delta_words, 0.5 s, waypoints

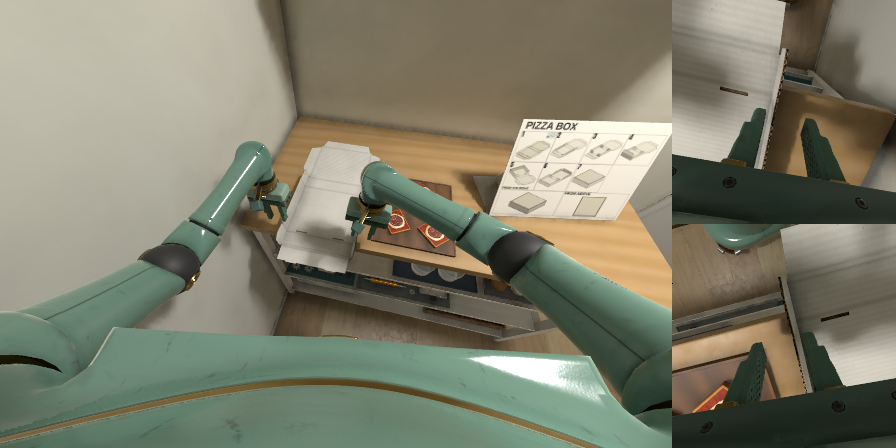R 76 566 340, -9 99 -5, -97 -7 24, 38. L -181 564 402, 6 99 -9, -97 8 24, 37. Base. Camera 1512, 0 84 55, 100 0 0

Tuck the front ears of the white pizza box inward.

R left 16 up 1 near 24 tipnear 4 tipright 2 open 12 L right 4 near 30 tipnear 3 tipleft 4 open 13 B500500500
